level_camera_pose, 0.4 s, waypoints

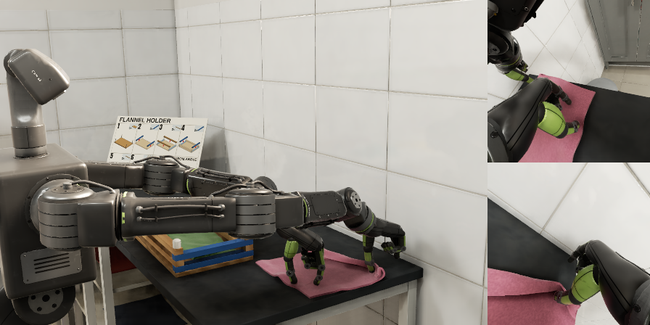R 326 524 1255, 19 98 11, 85 -22 48, 45, tips 15 3 124, 15 82 125, 6 44 74, -10 41 65, -22 39 60. L 126 532 1177, 1 100 -10, -98 3 22, 22, tips 14 -19 125, 15 -69 126, 7 -43 73, -10 -41 64, -22 -39 59. Base. Camera 549, -1 21 98, 100 3 0
R581631564519598511585478548045t500500500i500500500m500500500r500500500l500500500 L531633544501600490402503522022t500500500i500500500m500500500r500500500l500500500 B500500500

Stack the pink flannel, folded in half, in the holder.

R585632565523597513584474547016t501518499i501482498r500500499l501501499 L532634544501600490402503522008t502496500r500500499
